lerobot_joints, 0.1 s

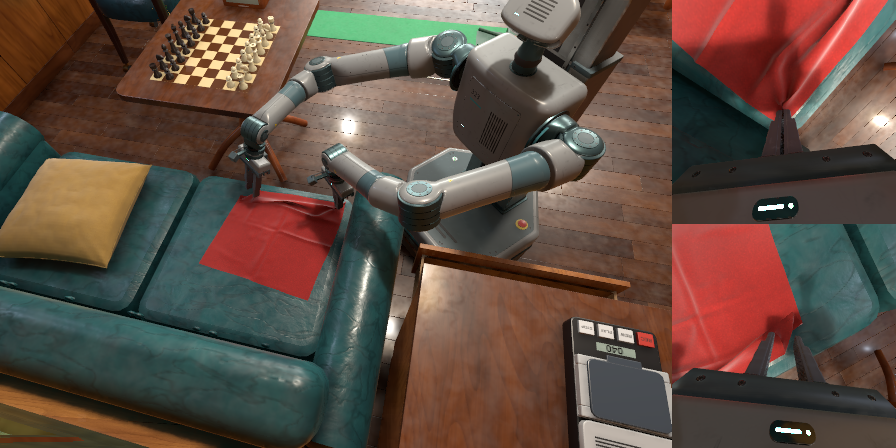R joints 68 44 -64 75 -114 78 19, 776 -379 491, 31 5 -95, 15 -99 0, 36. L joints 93 -8 -110 81 95 -70 88, 541 -166 468, 1 0 -100, 0 -100 0, 2. Torso joints 318. Camera 885 471 1604, -22 -44 -87, -85 52 -5
{"right_j1.pos": 67.8, "right_j2.pos": 43.8, "right_j3.pos": -64.4, "right_j4.pos": 75.3, "right_j5.pos": -113.9, "right_j6.pos": 77.8, "right_j7.pos": 18.7, "right_grip.pos": 28, "left_j1.pos": 92.6, "left_j2.pos": -7.7, "left_j3.pos": -110.3, "left_j4.pos": 81.5, "left_j5.pos": 95.4, "left_j6.pos": -69.8, "left_j7.pos": 87.7, "left_grip.pos": 1, "t1.pos": 317.6}

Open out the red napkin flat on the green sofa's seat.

{"right_j1.pos": 65.9, "right_j2.pos": 44.0, "right_j3.pos": -64.8, "right_j4.pos": 76.0, "right_j5.pos": -114.8, "right_j6.pos": 76.0, "right_j7.pos": 19.5, "right_grip.pos": 28, "left_j1.pos": 92.6, "left_j2.pos": -7.7, "left_j3.pos": -110.3, "left_j4.pos": 81.5, "left_j5.pos": 95.4, "left_j6.pos": -69.8, "left_j7.pos": 87.8, "left_grip.pos": 0, "t1.pos": 317.7}
